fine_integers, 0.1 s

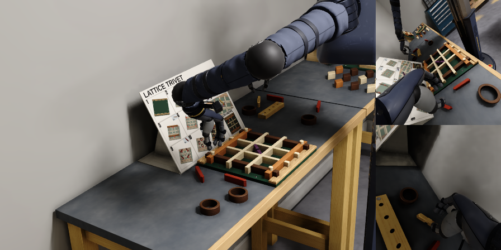R 404 -403 71, 0 0 -100, 99 16 0, 25, tips 15 27 124, 24 67 125, 6 67 125, -10 41 66, -22 39 59. L 413 308 142, 0 0 -100, 37 93 0, 23, tips 15 -28 124, 24 -66 126, 6 -66 126, -10 -40 66, -21 -39 59. Base. Camera -2 1783 866, 29 -87 -39, -95 -29 -6
40406,-40348,7056,-20353,-23896,-2,2498,1485,2678,12431,2383,6689,12548,631,6663,12542,-986,4053,6601,-2155,3878,5943,41348,30765,14215,-5946,-30839,6,2350,1464,-2751,12385,2411,-6614,12562,606,-6587,12565,-984,-4026,6589,-2144,-3938,5905,0,0,0

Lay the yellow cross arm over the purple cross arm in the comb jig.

40417,-40354,5843,-20372,-23904,26,2513,1496,2667,12430,2381,6695,12547,644,6601,12527,-986,4054,6613,-2136,3879,5901,41348,30791,14205,-5945,-30839,7,2373,1474,-2744,12387,2410,-6642,12562,604,-6663,12564,-985,-4108,6605,-2129,-3936,5842,14,-4,-2
